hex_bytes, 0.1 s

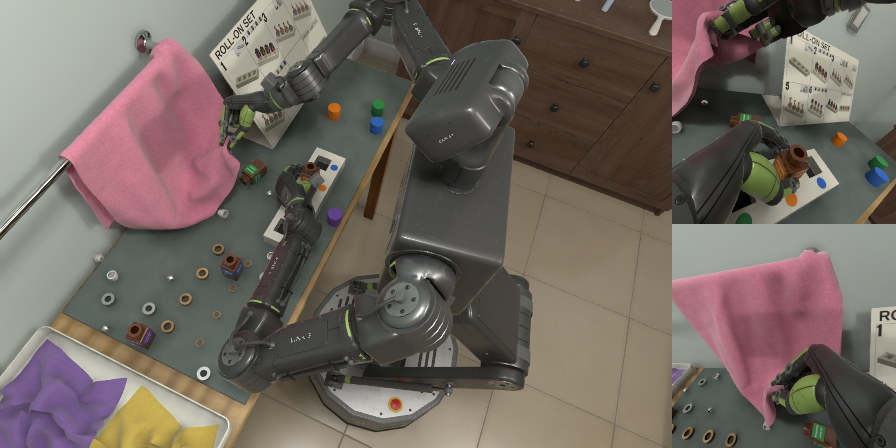R -189 835 674, -40 71 -59, -83 0 56, 0, tips 16 36 126, 25 50 126, 6 48 125, -10 43 56, -22 42 51. L -10 971 684, 46 55 70, 84 -1 -55, 32, tips 16 -21 124, 24 -69 126, 7 -67 125, -10 -43 56, -22 -41 51. Base. Camera 1836, 5 87 49, 100 -6 0

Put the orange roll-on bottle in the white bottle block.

800800800800800800FFF8008008008008008008008008008008008008008008007F280181080580480AD24800800800800800800800800800800800800800800800800800800
